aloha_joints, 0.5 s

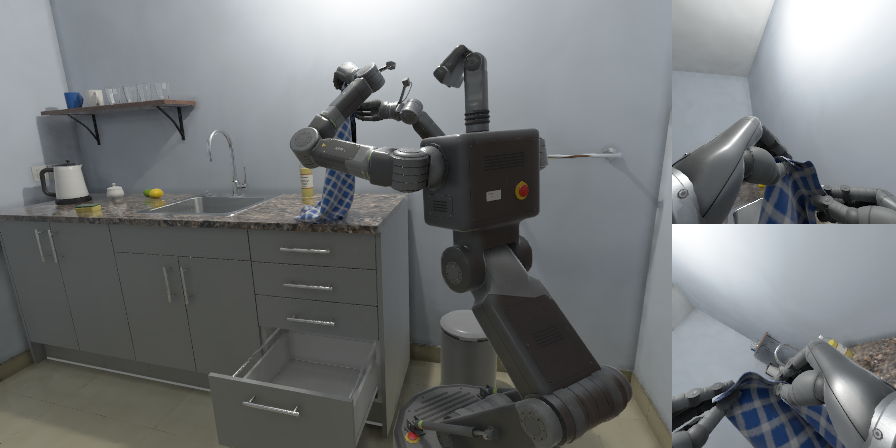R joints 81 10 -43 101 20 -58 133, 567 83 1326, 34 93 14, 94 -34 0, 0, tips 15 39 125, 20 52 126, 3 49 127, -12 47 122, -28 49 109. L joints 104 31 -48 110 22 -87 74, 543 123 1393, 86 -24 -44, -50 -31 -81, 0, tips 9 -38 124, 17 -50 125, 2 -51 127, -13 -47 121, -28 -49 110. Torso joints 252. Camera -811 829 1250, 88 -41 -24, -43 -90 -6
[1.816, 0.540, -0.836, 1.914, 0.381, -1.515, 1.288, 0.00, 0.009, -0.038, 0.124, 0.017, -0.050, 0.125, 0.002, -0.051, 0.127, -0.013, -0.047, 0.121, -0.028, -0.049, 0.110, 1.420, 0.181, -0.746, 1.762, 0.349, -1.012, 2.329, 0.00, 0.015, 0.039, 0.125, 0.020, 0.052, 0.126, 0.003, 0.049, 0.127, -0.012, 0.047, 0.122, -0.028, 0.049, 0.109, 0.252]

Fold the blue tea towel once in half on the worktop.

[1.817, 0.539, -0.836, 1.914, 0.381, -1.515, 1.288, 0.00, 0.017, -0.063, 0.115, 0.019, -0.036, 0.120, 0.004, -0.042, 0.122, -0.013, -0.047, 0.122, -0.028, -0.050, 0.110, 1.420, 0.181, -0.746, 1.763, 0.350, -1.012, 2.329, 0.00, 0.018, 0.065, 0.115, 0.020, 0.039, 0.121, 0.005, 0.040, 0.122, -0.012, 0.047, 0.122, -0.028, 0.049, 0.109, 0.252]
